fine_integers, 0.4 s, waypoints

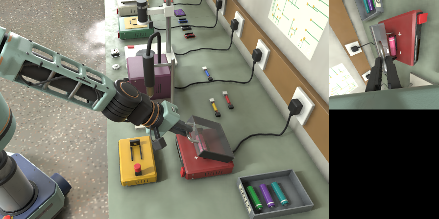R 761 340 122, 55 54 -64, -46 -45 -77, 9. Camera 987 -93 691, -42 57 -70, 81 58 -1
76117,33964,12156,-21205,8949,-4159,946

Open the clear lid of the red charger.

77247,35260,13702,-21192,8953,-4175,967
